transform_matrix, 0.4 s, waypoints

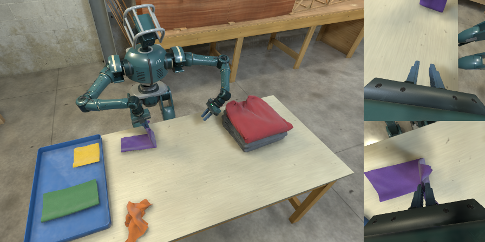R 412 -105 942, 1 24 -97, 8 97 24, 7. L 413 290 906, 0 -64 -76, -100 0 0, 26. Base. Camera 1403 -184 1938, -68 22 -70, 30 95 0
right matrix: -0.997 0.076 0.015 0.412 0.077 0.969 0.235 -0.105 0.003 0.236 -0.972 0.942; gripper: 0.007
left matrix: 0.000 -1.000 0.000 0.413 -0.765 0.000 -0.644 0.290 0.644 -0.001 -0.765 0.906; gripper: 0.026
base: 0.000 0.000 0.000

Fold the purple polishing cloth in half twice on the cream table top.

right matrix: -0.996 0.086 0.031 0.409 0.092 0.933 0.349 -0.147 0.001 0.350 -0.937 0.931; gripper: 0.006
left matrix: 0.000 -1.000 0.000 0.413 -0.765 0.000 -0.643 0.290 0.643 0.000 -0.765 0.906
